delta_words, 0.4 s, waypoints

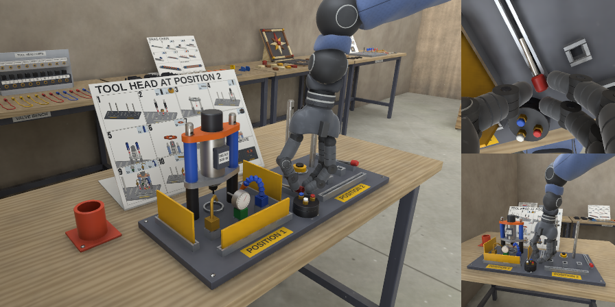R 163 354 732, -14 99 -7, 97 15 20, 11, tips 0 -18 176, 15 19 178, -15 12 176. Base. Camera 1213, 0 36 93, 100 0 0

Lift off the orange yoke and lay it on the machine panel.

R left 20 up 111 away 1 tipnear 1 cw 16 tipright 3 open 9t500496500i500502500m500508502 B500500500
